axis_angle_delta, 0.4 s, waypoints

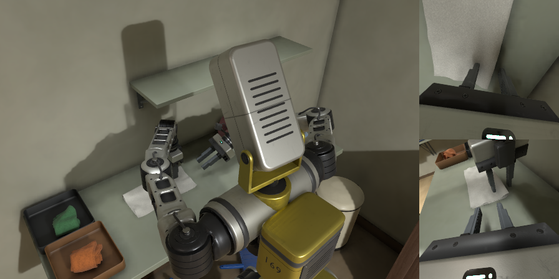R 480 -158 49, 19 86 -47, 98 -22 0, 34. L 548 -59 14, 1 0 -100, 100 -5 1, 43. Base. Camera -303 468 917, 61 -52 -60, -65 -76 0

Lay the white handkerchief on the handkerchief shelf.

right position: 0.0 0.0 0.0
left position: -0.6 0.0 -0.1; rotation: 0.61 0.75 -0.25 0.2; gripper: 2.1
